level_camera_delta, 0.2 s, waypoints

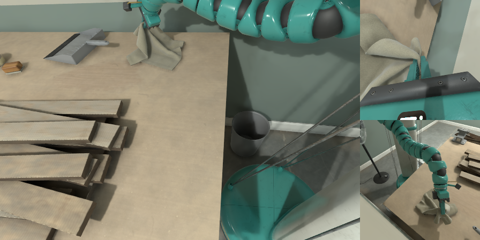R -188 381 836, -39 72 58, -33 -69 64, 7. Camera 1318, -7 79 61, 100 9 0

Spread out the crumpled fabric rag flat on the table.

R510518481496500497497
